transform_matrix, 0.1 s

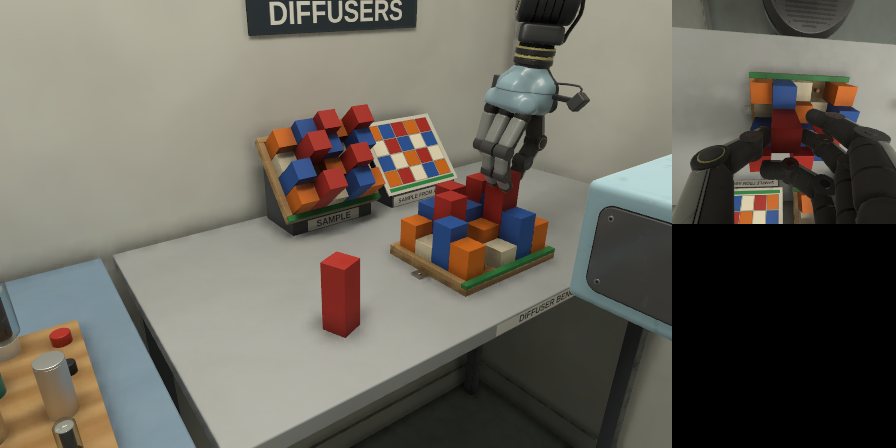R 545 -186 1022, 8 7 -99, 0 100 7, 34, tips 0 -27 176, 30 37 178, 0 30 180, -30 -17 149. Base. Camera 22 512 1286, 77 -50 -40, -55 -83 -2
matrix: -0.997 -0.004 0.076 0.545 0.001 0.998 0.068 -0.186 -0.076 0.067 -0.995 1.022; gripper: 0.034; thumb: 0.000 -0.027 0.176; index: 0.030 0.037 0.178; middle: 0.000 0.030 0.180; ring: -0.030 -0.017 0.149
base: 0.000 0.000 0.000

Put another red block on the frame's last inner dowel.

matrix: -0.998 -0.011 0.068 0.544 -0.007 0.997 0.072 -0.185 -0.069 0.071 -0.995 1.018; gripper: 0.020; thumb: 0.000 -0.018 0.173; index: 0.030 0.036 0.178; middle: 0.000 0.015 0.175; ring: -0.030 -0.018 0.149
